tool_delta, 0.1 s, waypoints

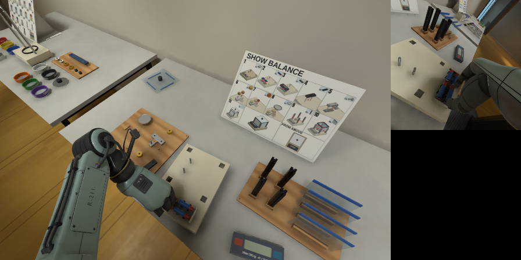R -120 581 181, 0 100 0, 86 0 -51, 19, tips 20 28 149, 20 81 150, 8 53 90, -14 48 80. Base. Camera 661, -2 79 61, 100 3 0

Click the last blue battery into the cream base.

R501498500500500498487t500509500i501490500m500500500r500500500
